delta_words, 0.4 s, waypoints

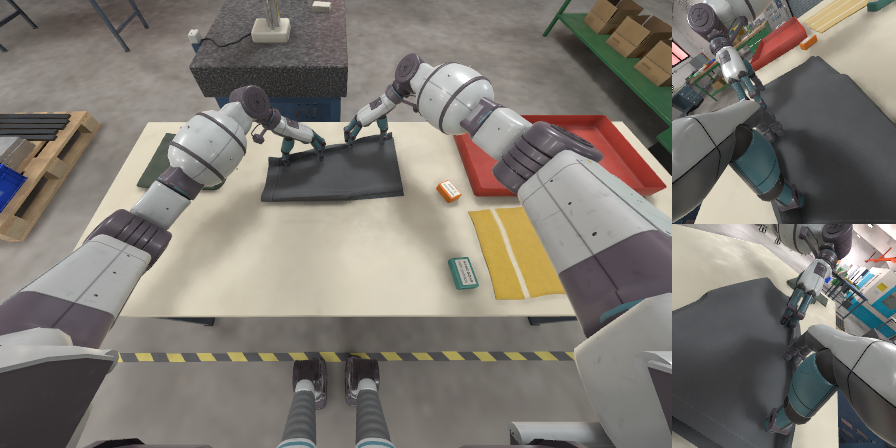R 115 601 669, -2 100 -1, -99 -2 -12, 100, tips 21 -3 153, 30 118 155, 6 118 154. L -116 606 588, 1 100 0, -96 1 -27, 100, tips 21 3 153, 30 -118 155, 6 -118 154. Base. Head 0 62. Camera 632, 0 88 47, 100 0 0

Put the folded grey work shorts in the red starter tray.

R left 3 away 46 tipaway 1t500500500i500500500m500500500 L left 9 up 1 away 57 ccw 4 open 1t500500500i500499500m500499500 B500500500 E499500
